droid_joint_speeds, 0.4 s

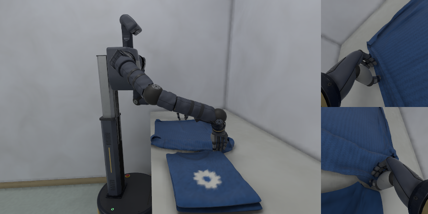R joints 51 42 -62 51 97 -62 -75, 583 -344 18, -5 -13 -99, 36 92 -14, 13, tips 15 33 124, 20 61 125, 4 61 125, -12 62 122, -28 63 109. L joints -10 12 -17 117 -10 -70 31, 433 188 23, 3 1 -100, -99 -16 -4, 36, tips 15 -22 124, 21 -72 126, 4 -73 125, -12 -73 122, -28 -75 109. Torso joints 802. Base. Camera 378 -1178 447, -9 97 -23, 100 9 -2

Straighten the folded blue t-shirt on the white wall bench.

[0.00, 0.00, 0.00, -0.01, 0.00, 0.00, 0.00, 0.86, 0.000, 0.000, 0.000, 0.003, -0.002, 0.002, -0.003, -0.001, 0.000, 0.000, 0.000, 0.000, 0.000, 0.000, 0.000, -0.01, 0.00, 0.00, -0.06, -0.01, 0.06, 0.01, 0.65, 0.001, -0.005, 0.000, 0.000, 0.008, 0.000, 0.000, 0.004, 0.001, 0.000, 0.006, 0.000, 0.000, 0.005, 0.000, 0.000, 0.000, 0.000, 0.000]
